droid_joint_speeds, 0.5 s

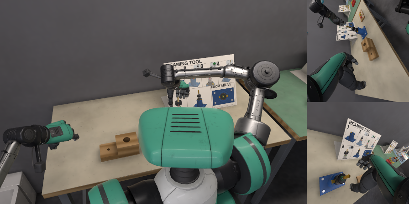R joints 145 46 -114 118 90 -106 115, 445 -214 242, -2 -3 -100, 56 -83 1, 63, tips 15 7 124, 21 85 126, 4 85 126, -12 86 121, -27 87 110. L joints 47 101 -20 125 126 -57 -67, 426 272 229, 49 4 -87, -9 100 -1, 41, tips 16 -9 125, 15 -84 126, 7 -44 74, -9 -40 66, -21 -39 60. Torso joints 230. Base. Camera -217 224 879, 69 -34 -64, -45 -89 0

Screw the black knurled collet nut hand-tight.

[0.21, 0.56, 0.00, 0.36, -0.18, -0.12, -0.90, 0.35, 0.000, 0.004, 0.000, 0.000, 0.000, 0.000, 0.000, 0.000, 0.000, 0.000, 0.000, 0.000, 0.000, 0.000, 0.000, 0.00, 0.01, -0.01, 0.00, 0.01, 0.00, -0.01, 0.58, 0.000, 0.000, 0.000, 0.000, 0.000, 0.000, 0.000, 0.000, 0.000, 0.000, 0.000, 0.000, 0.000, 0.000, 0.000, 0.000, 0.000, 0.000, 0.000]
